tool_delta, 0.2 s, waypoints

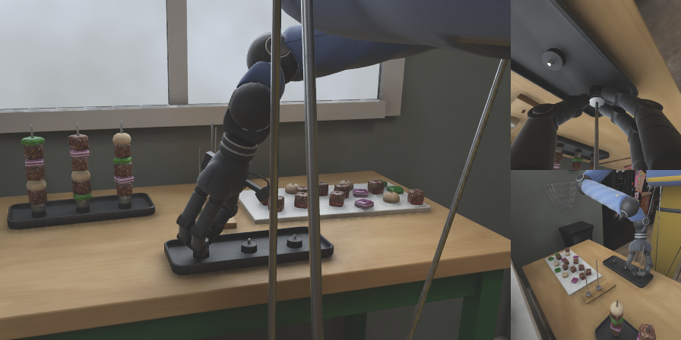R -87 373 911, -33 93 18, -49 -1 -87, 16, tips 0 -21 177, 15 19 177, -15 16 177. Camera 414, 0 26 97, 100 -2 0

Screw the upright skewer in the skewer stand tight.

R502504499512499527486t500521491i500486495m500488495
